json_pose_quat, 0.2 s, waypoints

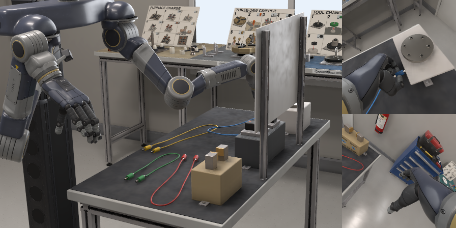R 397 -439 1098, 0 0 -100, 100 0 0, 96, tips 15 -12 123, 21 106 124, 4 106 125, -13 107 122, -28 104 102. L 545 509 885, 25 -22 -94, 5 -97 24, 2, tips 17 -34 106, 18 -57 108, 6 -45 62, -10 -43 55, -22 -42 51. Base. Camera 1256 -1455 1519, -49 83 -28, 87 50 -3
{"right": {"position": [0.397, -0.439, 1.098], "rotation": [0.001, -0.707, -0.707, 0.000], "gripper": 0.096, "thumb": [0.015, -0.012, 0.123], "index": [0.021, 0.106, 0.124], "middle": [0.004, 0.106, 0.125], "ring": [-0.013, 0.107, 0.122], "little": [-0.028, 0.104, 0.102]}, "left": {"position": [0.545, 0.509, 0.885], "rotation": [0.117, 0.985, 0.040, 0.122], "gripper": 0.002, "thumb": [0.017, -0.034, 0.106], "index": [0.018, -0.057, 0.108], "middle": [0.006, -0.045, 0.062], "ring": [-0.010, -0.043, 0.055], "little": [-0.022, -0.042, 0.051]}, "base": [0.000, 0.000, 0.000]}

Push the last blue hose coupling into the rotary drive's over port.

{"left": {"position": [0.553, 0.509, 0.886], "gripper": 0.000, "thumb": [0.018, -0.043, 0.102], "index": [0.020, -0.048, 0.102], "middle": [0.006, -0.045, 0.063]}}
